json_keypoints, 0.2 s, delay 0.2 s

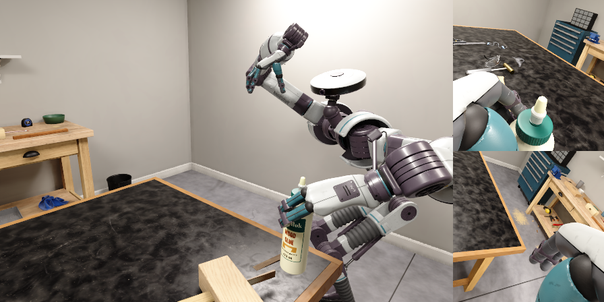R 503 77 437, 0 0 -100, 100 0 0, 119, tips 21 -13 152, 30 130 154, 6 130 155. L 531 787 227, 29 -64 -71, -91 -41 0, 55, tips 20 -20 153, 30 -94 154, 6 -96 154. Camera 721 1397 557, -3 -96 -29, -100 3 1
{"right": {"points": [503.1, 76.9, 557.0, 433.6, 76.8, 437.0, 572.6, 76.9, 437.0], "thumb": [21.3, -13.5, 151.9], "index": [30.0, 129.5, 153.6], "middle": [5.7, 130.2, 154.5]}, "left": {"points": [496.3, 864.1, 311.7, 497.1, 771.4, 226.8, 565.5, 802.2, 226.9], "thumb": [20.2, -19.7, 153.2], "index": [30.1, -94.4, 154.3], "middle": [5.7, -95.9, 154.4]}}

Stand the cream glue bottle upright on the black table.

{"right": {"points": [502.7, 76.4, 557.1, 433.2, 76.4, 437.1, 572.2, 76.5, 437.1]}, "left": {"points": [497.3, 862.4, 312.7, 505.1, 772.7, 227.9, 559.8, 797.4, 228.1], "thumb": [25.1, -53.6, 145.3], "index": [29.7, -71.5, 149.4], "middle": [6.0, -83.8, 151.4]}}
